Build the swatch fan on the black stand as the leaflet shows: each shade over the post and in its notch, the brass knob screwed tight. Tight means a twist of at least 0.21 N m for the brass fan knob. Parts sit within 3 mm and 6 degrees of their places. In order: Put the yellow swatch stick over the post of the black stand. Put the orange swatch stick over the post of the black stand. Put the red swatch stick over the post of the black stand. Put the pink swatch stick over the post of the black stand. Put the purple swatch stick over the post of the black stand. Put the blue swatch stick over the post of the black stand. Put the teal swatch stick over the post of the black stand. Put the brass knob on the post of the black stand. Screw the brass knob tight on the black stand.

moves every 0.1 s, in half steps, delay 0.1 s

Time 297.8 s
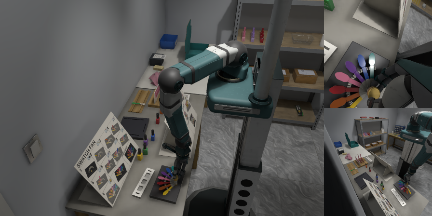C537 R509778471468580449542560568024t515530623i524569626m506569627e503632467

R488496503500398500500t500490501i499509499m500510498
R489498498500396500500t500492501m500509498
R491500498500394500500i500502500m500501500
R491500498500396500500i501499500
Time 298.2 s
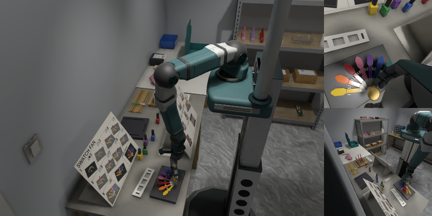C537 R509777471511580441486560578046t515518624i523579625m506580625e499630473

R493500496500396500500m500497501
R492500494500396500500
R494500491500396500500i500499500
R495500489500396500500
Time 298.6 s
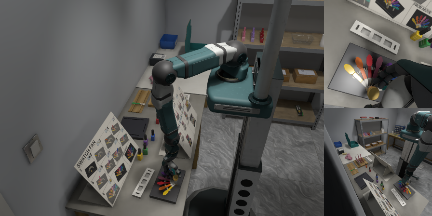C537 R509777471549580465435560546046t515516624i524578625m506578625e498630476

R499504488500396500500
R500508490500398500500
R503510493500416500500
R503510495500440500500
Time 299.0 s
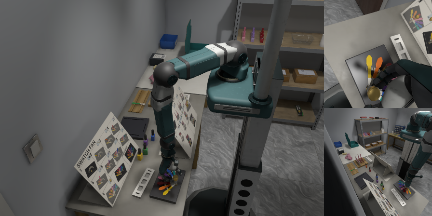C537 R508778470559580509421560487046t515516624i524577625m506577625e500630473

R501508498500468500500
hold
hold
hold
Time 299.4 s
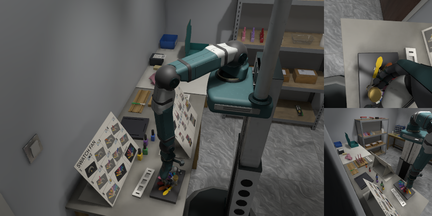C537 R509779470554580526428560466046t515516624i524577625m506577625e501632471

Rt500505500i500495500m500495500
hold
Ri500495500m500495500
Rt500504500i500496500m500495500
Ri500496500m500495500
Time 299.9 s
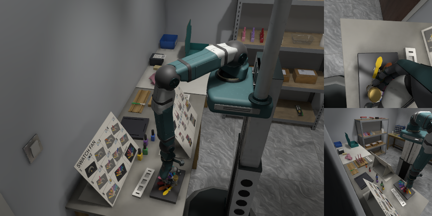C537 R508779470555580526428560466037t515520624i524573625m506572625e501632471

Rt500504500i500496500m500495500
Rt500504500i500496500m500495500
Rt500504500i500496500m500495500
Rt500504500i500496500m500495500
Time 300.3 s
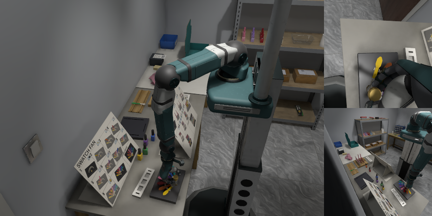C537 R508779470555580526428560466026t515525624i524567625m506565626e501632471

Rt500504500i500496500m500499499
Rt500499500i500496500m500500499
Rt500501500i499500500m500498499
Rt501511497i499496498m500493498
Rt502521494i498492497m500489496
Rt502527490i498488496m499486494
Rt502526491
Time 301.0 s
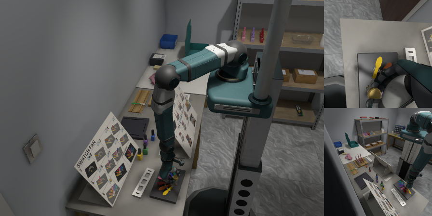C537 R508779470554580526428560466020t515528624i523563625m506564625e501632471

Rm499485494
hold
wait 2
R500500502500512500500
R499500504500532500500
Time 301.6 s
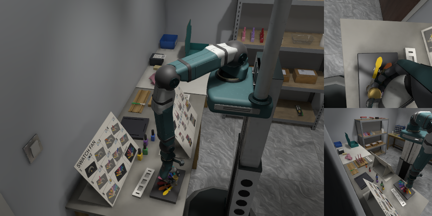C537 R508779470554580526428560466019t515529624i523563625m505564625e501632471

R499500506500556500500
R498500509500580500500
R500500510500596500500
R502500510500600500500
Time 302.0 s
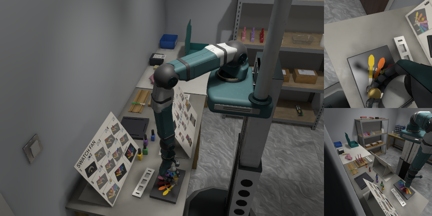C537 R508779471560580503420560496019t515529624i523562625m505564625e499632474

R504500509500600500500
R506500509500600500500
R508500508500602500500
R510500506500602500500
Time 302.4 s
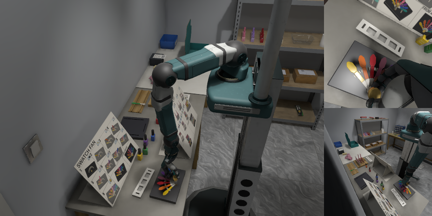C537 R508779471545580461439560552019t515529624i523563625m505564625e498632476

R511500504500600500500
R511502502500600498500i499489496
R510502500500602498500
R512502497500602498500
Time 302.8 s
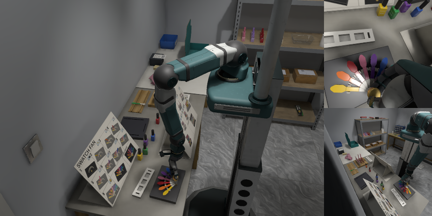C537 R509779471506580440491560579014t515533623i523562625m505563625e499633473

R509502496500590498500
R507502494501570498500
R503502495501544498500
R501504498501518498500
